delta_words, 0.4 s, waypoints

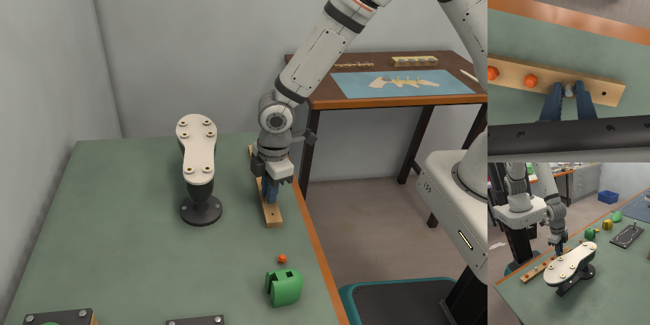R 73 591 644, 0 100 1, 41 0 -91, 17. Camera 1404, 1 61 79, 100 -2 0

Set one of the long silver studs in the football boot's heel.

R left 23 up 65 near 6 ccw 25 close 17
